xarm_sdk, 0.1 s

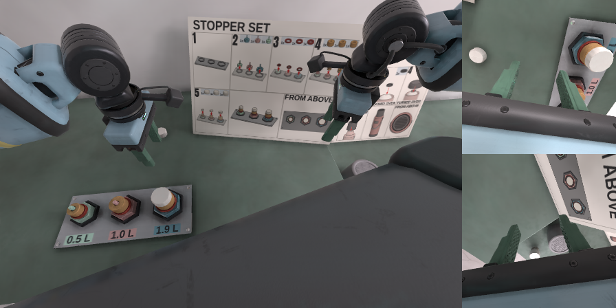R 376 -349 119, 0 0 -100, 78 -63 0, 60. L 460 65 109, 0 0 -100, -94 35 0, 57. Base. Camera 175 -24 458, 51 -18 -84, -34 -94 0
right.set_servo_cartesian([376.5, -348.9, 119.1, -179.9, -0.1, 51.1])
right.set_gripper_position(463)
left.set_servo_cartesian([460.1, 65.0, 109.2, 179.9, 0.0, -110.4])
left.set_gripper_position(441)
base.move(0.0, 0.0, 0.0)

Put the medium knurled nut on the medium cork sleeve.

right.set_servo_cartesian([376.6, -349.2, 119.0, -179.8, -0.2, 51.1])
left.set_servo_cartesian([507.7, 63.5, 110.3, 180.0, 0.0, -110.6])
